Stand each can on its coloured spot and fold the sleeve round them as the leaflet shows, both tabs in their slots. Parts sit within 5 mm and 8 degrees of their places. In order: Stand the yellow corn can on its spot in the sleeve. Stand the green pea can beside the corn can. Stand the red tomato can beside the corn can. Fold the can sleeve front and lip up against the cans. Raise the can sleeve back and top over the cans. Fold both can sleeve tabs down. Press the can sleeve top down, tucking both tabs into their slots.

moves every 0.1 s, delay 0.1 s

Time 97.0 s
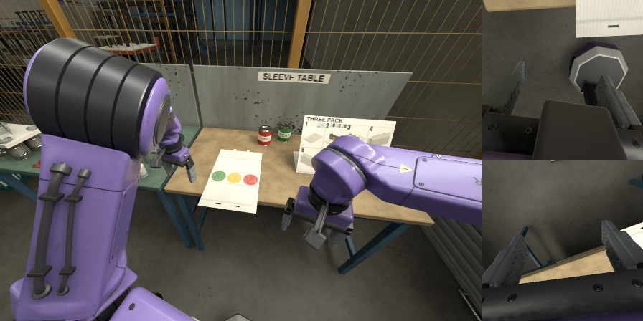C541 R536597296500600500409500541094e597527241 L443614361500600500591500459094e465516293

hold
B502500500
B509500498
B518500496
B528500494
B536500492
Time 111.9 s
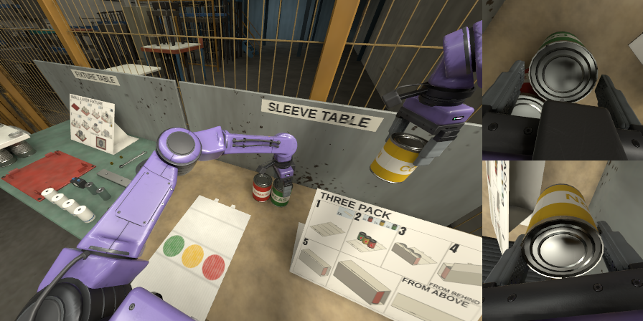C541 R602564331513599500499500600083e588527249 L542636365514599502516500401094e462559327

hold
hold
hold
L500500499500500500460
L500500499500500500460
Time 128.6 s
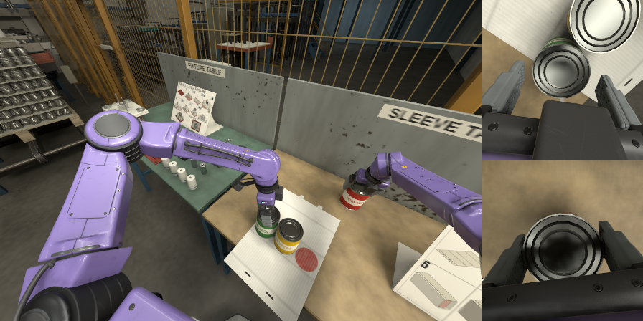C540 R623640361513595529591500459084e600568265 L522627331519598497470503405094e434547327

R488487490500496500490 L482498498502513481460
R476475479500492500490 L482501498502514480460
R462469466500488500490 L481502497502514479477
R450470455500485500500 L480501496502515479500
R442475447500483500500e522460457 L479501495502514479500
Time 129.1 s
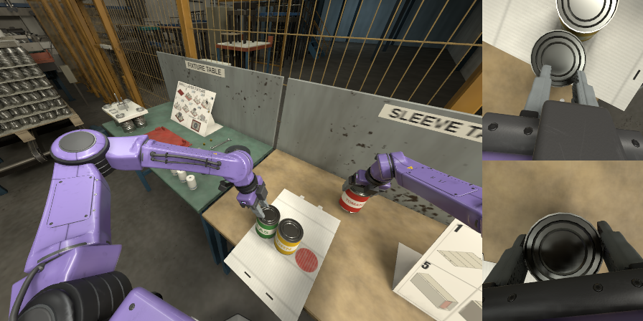C541 R614634353510594531595500468084e606558256 L515626330545589492454515412030e409559323

R439481445500481500500e518465458 L480502496502514479500
R439485445499481501500 L482504497502514479500
R439488445499480501500 L483506497502514479500
R439488445499481501500 L481511496503514479500
R439488445500480500500 L478517496503514479500
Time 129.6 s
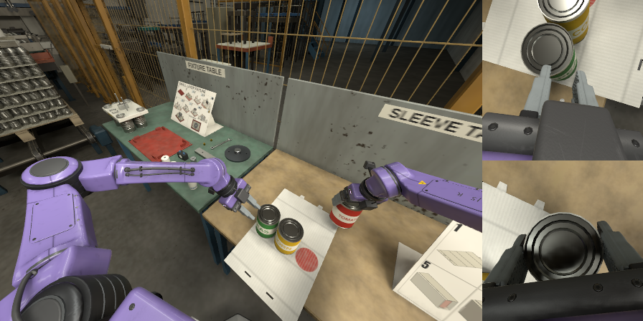C541 R594629336503595532599500490084e611548243 L509627329563576484445529421030e396569317

R439488445500481500500 L476526496503514479500
R439489445500480500500 L476534496503514479500
R440495445499480500500 L477541496502514478500
R441503446499480501500 L479543496503514479500
R445518450500482500500 L484533497502510484500
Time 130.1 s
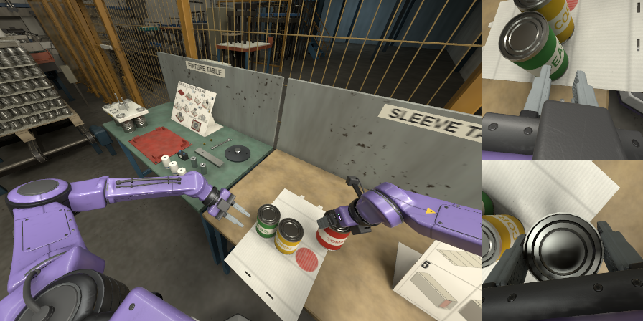C541 R568627314494595532598500518084e614543232 L500640328578555471442547434030e387580309

R450531455500484501500
R462532470500489500500
R474527485
R486518496
R493513500 L500500500
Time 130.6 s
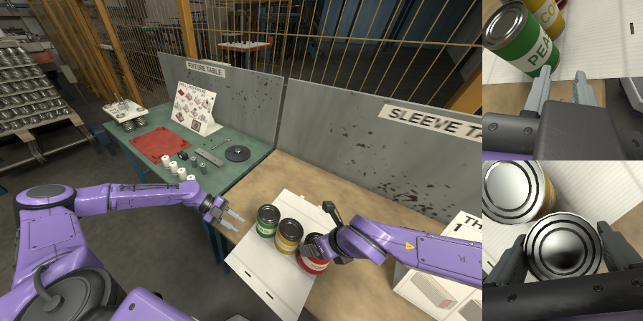C541 R554637304490594531595500531084e613544236 L498645327581548467443553437030e387582308

hold
R499504499
R500502499
hold
hold
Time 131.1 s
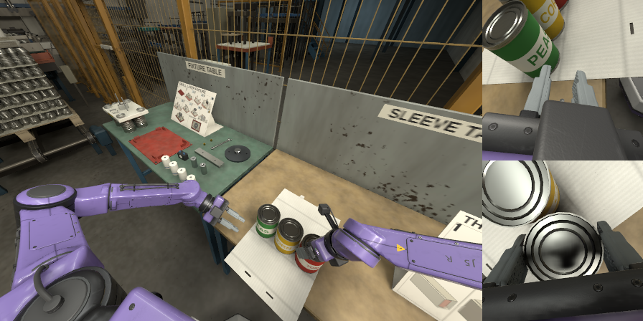C540 R553640304490594531595500531084e612545239 L498645327581548467443553437030e387582309

hold
hold
L501501501
hold
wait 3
R500502501500500500510
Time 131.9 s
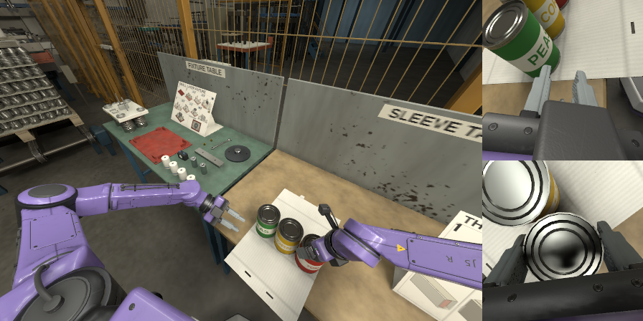C540 R553640304490594531595500531084e612545238 L498645328581548467443553437030e387582309

hold
hold
hold
R500489499
R500467499
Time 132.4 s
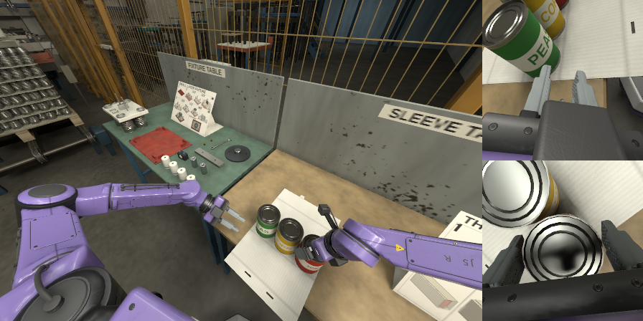C541 R553640304490595531595500531094e612545239 L498645328581548467443553437030e387582309

R496452497499502500500
R487453492496508501500 L500500500
R476466486494514501500
R467481481491520501500e478479515
R462492478490523502460e474480522
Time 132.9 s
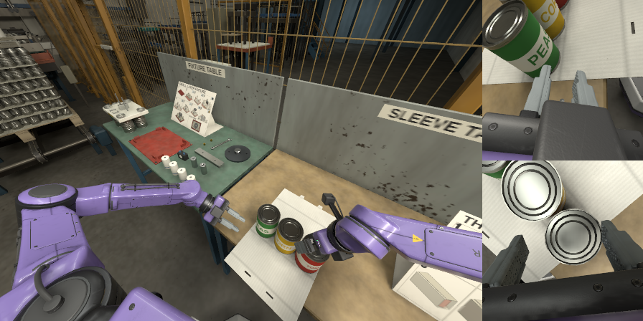C540 R549626302491595529597502523094e611540234 L498645328581548467443553437030e387582309

R459498476490524502460e471483527
R458501475490525502460
R458505475490525502476
R459512475490525502500
R458522475490525502500
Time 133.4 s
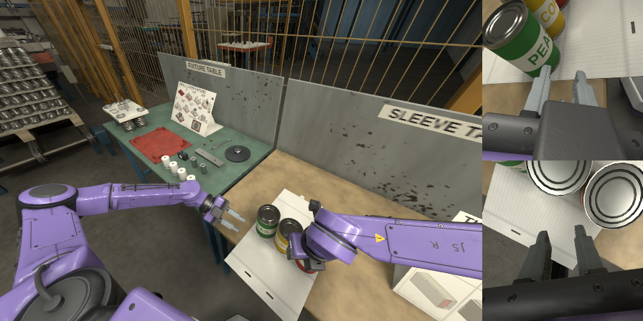C540 R534626294497598518599505491032e601533244 L498645328581548467443553437030e387582309

R457532475489525502500
R456539474489526502500
R456543474490526502500
R456545474490526502500
R456545475490525502500
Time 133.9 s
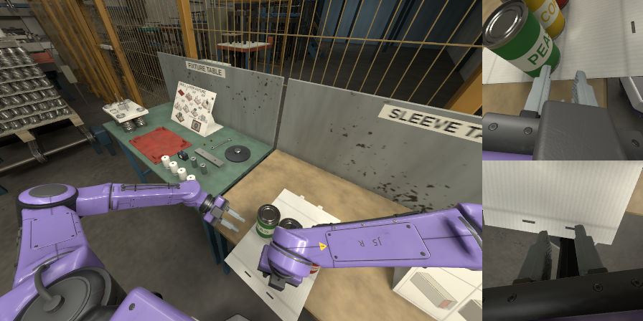C541 R517638285498600505590504458032e588537260 L498645328581548467443553437030e387582309

R456545475490525503500
R462539478491522502500
R474527484494515502500
hold
hold
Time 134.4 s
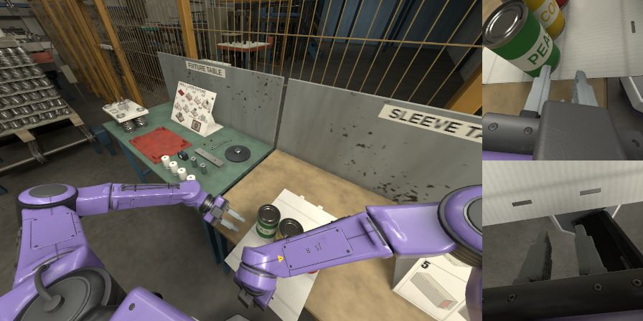C541 R503653277496600494575499434032e574549274 L498645328581548467443553437030e387582309

hold
hold
hold
R501514502e495504503
R503525504501500500500
